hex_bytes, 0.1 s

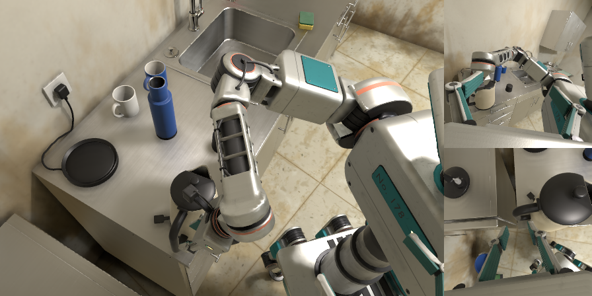R -54 778 257, -42 90 14, 37 3 93, 46. L 224 502 138, -36 14 92, 93 -5 37, 144. Camera 990, 2 84 55, 100 -2 0

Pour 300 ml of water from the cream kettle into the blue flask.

7FD8008B8800800800AE3800800800800800800000
